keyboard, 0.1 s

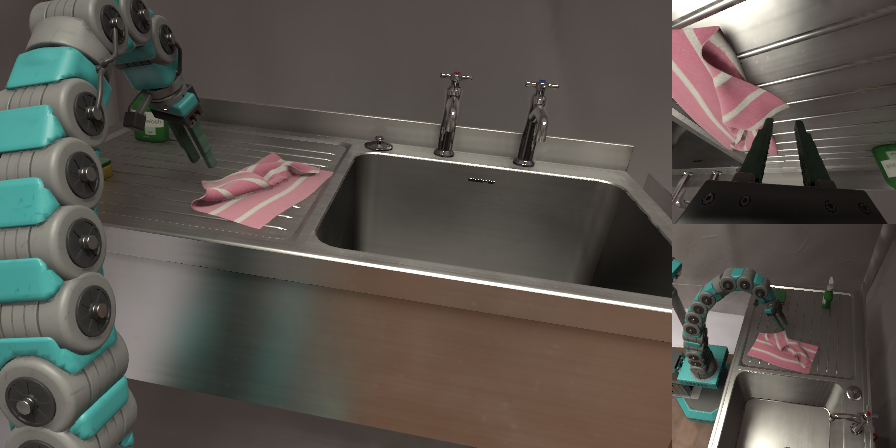R -223 315 910, 26 88 41, -85 0 52, 31. Camera 1259, 3 43 90, 100 -7 0

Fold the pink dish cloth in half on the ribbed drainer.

> f9 w1 k1 j1
